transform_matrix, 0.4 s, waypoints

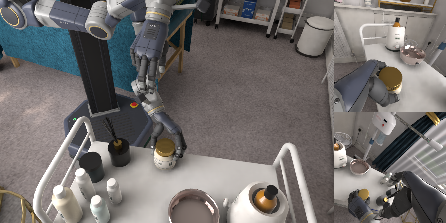R 558 110 906, 0 0 -100, 74 -67 0, 79, tips 15 0 125, 24 94 125, 6 94 125, -10 40 64, -21 39 60. L 610 118 635, 52 -39 -76, -62 -78 -3, 60, tips 15 -9 124, 21 -82 125, 4 -86 125, -12 -83 122, -28 -79 109. Camera 1054 -61 1287, -67 28 -69, 37 93 1
right matrix: 0.669 0.744 -0.002 0.558 0.744 -0.669 0.000 0.110 -0.001 -0.002 -1.000 0.906; gripper: 0.079; thumb: 0.015 0.000 0.125; index: 0.024 0.094 0.125; middle: 0.006 0.094 0.125; ring: -0.010 0.040 0.064; little: -0.021 0.039 0.060
left matrix: 0.583 -0.623 0.521 0.610 -0.490 -0.781 -0.387 0.118 0.649 -0.030 -0.761 0.635; gripper: 0.060; thumb: 0.015 -0.009 0.124; index: 0.021 -0.082 0.125; middle: 0.004 -0.086 0.125; ring: -0.012 -0.083 0.122; little: -0.028 -0.079 0.109

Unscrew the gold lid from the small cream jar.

right matrix: 0.668 0.744 -0.001 0.558 0.744 -0.668 0.002 0.110 0.001 -0.003 -1.000 0.907; middle: 0.007 0.094 0.125; ring: -0.010 0.040 0.066
left matrix: 0.586 -0.623 0.518 0.610 -0.488 -0.782 -0.389 0.118 0.647 -0.025 -0.762 0.633; gripper: 0.046; thumb: 0.015 -0.008 0.124; index: 0.022 -0.082 0.125; middle: 0.004 -0.087 0.125; ring: -0.012 -0.084 0.122; little: -0.028 -0.080 0.109
